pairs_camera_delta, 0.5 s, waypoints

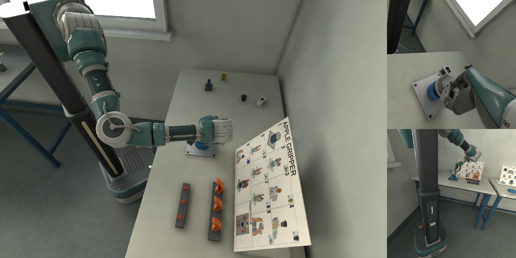R 54 27 890, 7 51 86, -35 -79 50, 13, tips 15 28 124, 15 66 126, 6 45 62, -10 42 56, -22 41 51. Base. Camera 1653, -1 -61 -79

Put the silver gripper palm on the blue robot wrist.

position x=+0 y=+7 z=+10 rotation rx=+0.1 ry=-0.1 rz=+0.1 grip=-13 thumb thumb_x=+2 thumb_y=+17 thumb_z=-5 index index_x=+2 index_y=-18 index_z=-6 middle middle_x=+0 middle_y=+0 middle_z=+0 ring ring_x=+0 ring_y=+0 ring_z=+0 little little_x=+1 little_y=-1 little_z=+1 | base forward=+0 left=+0 turn_left=+0.0
